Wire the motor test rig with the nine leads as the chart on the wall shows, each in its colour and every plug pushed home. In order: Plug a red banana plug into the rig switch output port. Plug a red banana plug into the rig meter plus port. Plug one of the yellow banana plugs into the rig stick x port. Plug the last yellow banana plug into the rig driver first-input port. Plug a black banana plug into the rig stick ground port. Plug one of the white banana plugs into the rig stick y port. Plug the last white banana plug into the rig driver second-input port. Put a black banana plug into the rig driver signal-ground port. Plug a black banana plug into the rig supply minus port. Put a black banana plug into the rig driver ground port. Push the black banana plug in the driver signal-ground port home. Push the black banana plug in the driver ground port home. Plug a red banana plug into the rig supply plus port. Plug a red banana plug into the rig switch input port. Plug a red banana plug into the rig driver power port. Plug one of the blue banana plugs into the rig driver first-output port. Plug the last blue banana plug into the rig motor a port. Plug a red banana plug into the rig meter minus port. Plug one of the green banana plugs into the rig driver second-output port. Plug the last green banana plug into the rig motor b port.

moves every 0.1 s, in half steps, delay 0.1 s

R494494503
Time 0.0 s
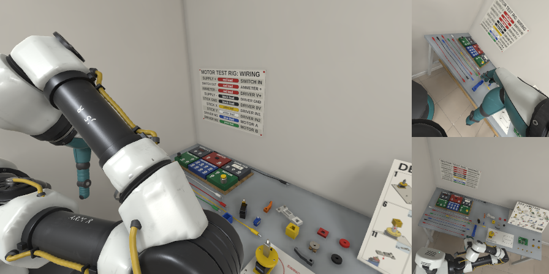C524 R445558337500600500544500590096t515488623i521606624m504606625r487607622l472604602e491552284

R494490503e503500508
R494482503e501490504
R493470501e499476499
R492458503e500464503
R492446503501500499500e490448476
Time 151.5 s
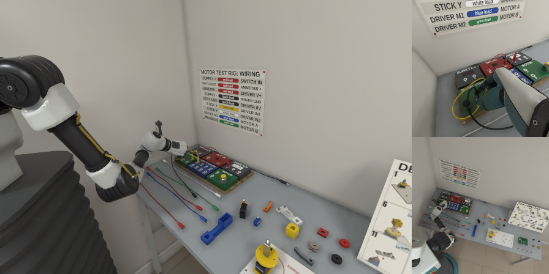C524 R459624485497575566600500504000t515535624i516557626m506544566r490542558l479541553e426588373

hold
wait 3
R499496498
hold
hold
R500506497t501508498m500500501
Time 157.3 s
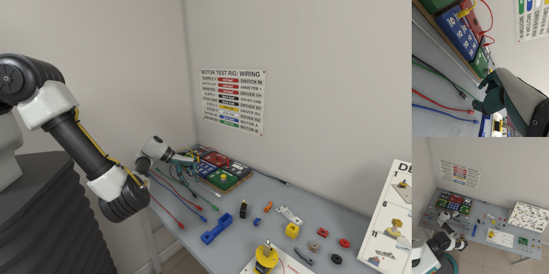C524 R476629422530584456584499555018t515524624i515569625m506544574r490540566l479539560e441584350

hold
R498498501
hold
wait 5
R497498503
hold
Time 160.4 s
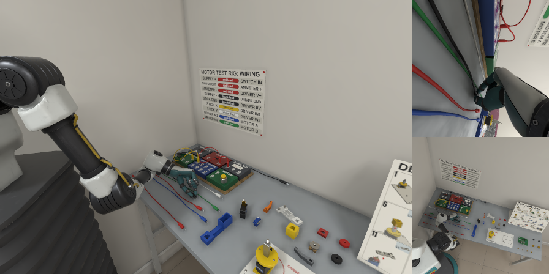C524 R476642421539566436585500552000t515534624i516555626m506544569r490540561l479540555e427589363

R488500494m500500497l500500498
R492508496t501509497m500500497r500501497l500501498
hold
Rm500500497l500501498
Rt502508498r499501499
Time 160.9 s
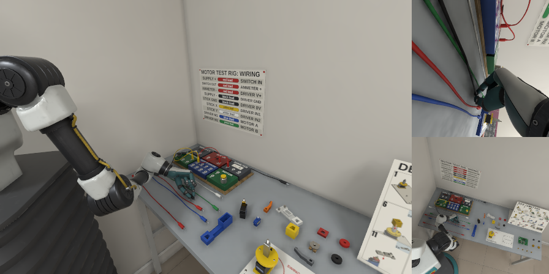C524 R474642420540566436585500553000t514534624i516555626m506544565r491541557l479540553e426590361

hold
Rt502506498i501493497m500501499l500501499
Rt501502499i501498499m500500501r501500500l500500501
Rt500499500i500501500l500500501
Rt500497500i500503500
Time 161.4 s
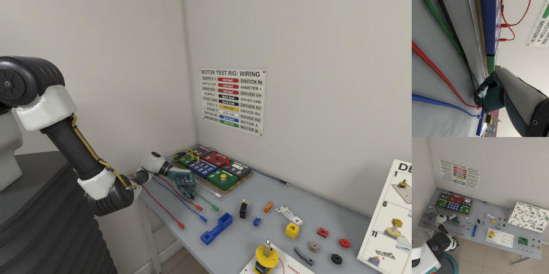C524 R474642420540566436585500553002t514533624i516556626m506544564r491542557l478541552e426590361

Rt500495500i499505500
Rt501487500i499517499m500499503r499499502l500500502
Rt501490500i499518499m500498504r499499506l501498505
Rt501496500i499517498m500500507
Rm500500505l500500503
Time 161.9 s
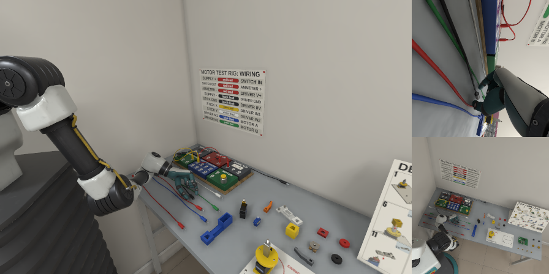C524 R474643420539566436585500552021t514522624i515574624m506543569r490540562l479539556e426590361

Rt501504500i500505500m500501505r500500504l500500503
Rt501508499i501494501m500500502r500500502l500500502
Rt501510498i501489500m500500497r500500498l501500498
Rm500500497r500500497
Rt500502500i500497500m500500497r500500497
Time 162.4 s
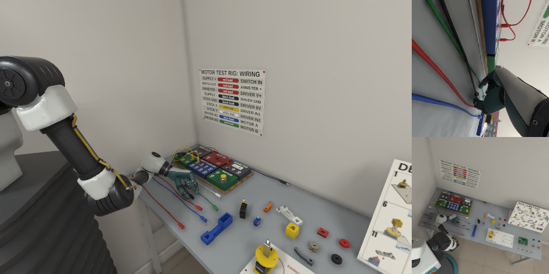C524 R474642420539566436585500553011t515531623i515570624m506543571r490541563l479540557e426590361

Rt500499501m500500497r500500497l500500498
Rt500492502i500502502m500500505r500500504l500500503
R497494500i499502501
R497478500503500500500t500493501r500500505l500500503
R499460498506500501500t500497500l500500501
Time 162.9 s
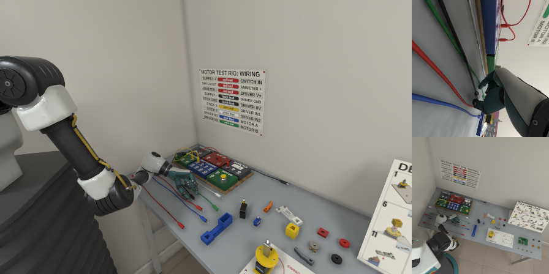C524 R474642420539566436585500553016t515525624i515570625m507543574r490540565l479540558e426590361

R502452499515500506500t500499500l500499501
R502454496523500512500i500499500
R502454496528500519500
R502456496527500517500
R500476497518500513500
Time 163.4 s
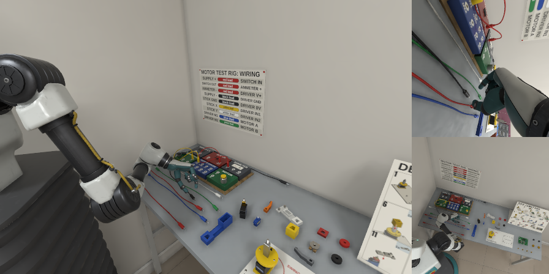C524 R474632420533579448585499553018t515524624i515570625m507543575r490540566l478539560e433587353

R499498498510500510500
hold
hold
hold
hold
